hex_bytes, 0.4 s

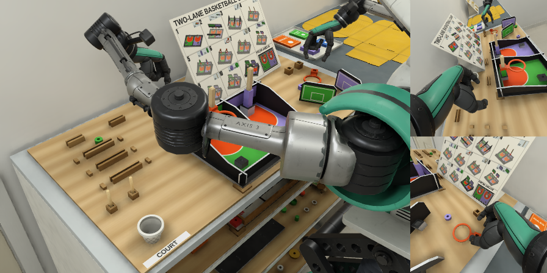R 392 626 1251, -15 90 -41, -94 0 34, 28, tips 16 17 124, 15 76 125, 6 44 74, -10 40 66, -22 40 59. L -117 522 859, 22 97 -12, -47 0 -88, 29, tips 15 -16 124, 15 -77 126, 6 -43 74, -10 -40 66, -21 -39 60. Base. Camera 707, 0 62 78, 100 0 0

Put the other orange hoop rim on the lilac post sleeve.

6BC7CE8758147D47D7B5F800800800800800800800800800800800800800800800800800800800800800B12800800800800800800800800800800800800800800800800800800
